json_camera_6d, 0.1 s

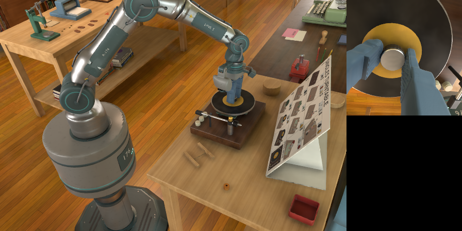R 238 -65 1258, 3 83 56, -61 46 -64, 31. Base. Camera 876, -10 -77 -63
{"arm": {"position": [0.238, -0.065, 1.258], "rotation": [0.789, 0.326, -0.522, -0.614, 0.460, -0.641], "gripper": 0.031}, "base": [0.000, 0.000, 0.000]}

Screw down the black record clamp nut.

{"arm": {"position": [0.233, -0.069, 1.264], "rotation": [0.372, 0.562, -0.739, -0.928, 0.219, -0.300], "gripper": 0.025}, "base": [0.000, 0.000, 0.000]}
